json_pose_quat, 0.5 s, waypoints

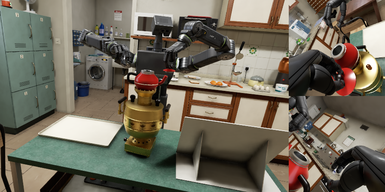R 563 -102 444, 53 44 -72, 55 47 69, 22, tips 12 22 104, 20 57 105, 5 57 105, -8 34 55, -18 32 50. L 512 100 436, -1 0 -100, -59 80 1, 8, tips 12 -30 104, 20 -50 105, 5 -50 105, -9 -36 47, -18 -35 43. Base. Camera 1371 96 532, -95 -12 -29, -15 99 8
{"right": {"position": [0.563, -0.102, 0.444], "rotation": [0.159, 0.391, 0.841, 0.338], "gripper": 0.022, "thumb": [0.012, 0.022, 0.104], "index": [0.020, 0.057, 0.105], "middle": [0.005, 0.057, 0.105], "ring": [-0.008, 0.034, 0.055], "little": [-0.018, 0.032, 0.050]}, "left": {"position": [0.512, 0.100, 0.436], "rotation": [0.006, 0.312, -0.950, -0.001], "gripper": 0.008, "thumb": [0.012, -0.030, 0.104], "index": [0.020, -0.050, 0.105], "middle": [0.005, -0.050, 0.105], "ring": [-0.009, -0.036, 0.047], "little": [-0.018, -0.035, 0.043]}, "base": [0.000, 0.000, 0.000]}

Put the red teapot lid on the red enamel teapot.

{"right": {"position": [0.563, -0.103, 0.444], "rotation": [0.159, 0.391, 0.841, 0.339], "ring": [-0.008, 0.034, 0.054], "little": [-0.018, 0.033, 0.050]}, "left": {"position": [0.557, 0.006, 0.462], "rotation": [0.003, 0.313, -0.950, 0.002], "gripper": 0.000, "thumb": [0.014, -0.042, 0.099], "index": [0.019, -0.043, 0.102], "middle": [0.005, -0.043, 0.102], "little": [-0.018, -0.034, 0.043]}}
